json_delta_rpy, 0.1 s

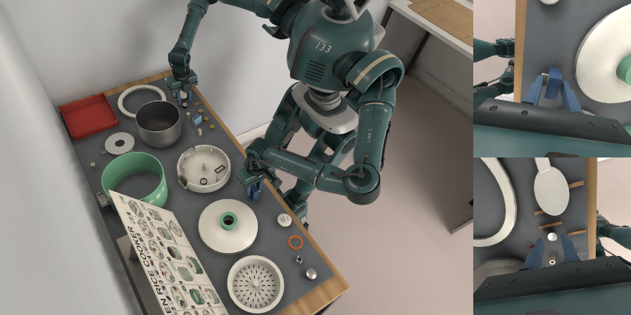R 408 -331 51, 0 0 -100, -100 0 0, 34. L 396 172 50, -1 0 -100, 100 0 -1, 36. Base. Camera 812 654 1046, -35 -50 -79, -85 52 5

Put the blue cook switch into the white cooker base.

{"left": {"grip": 0.00}}
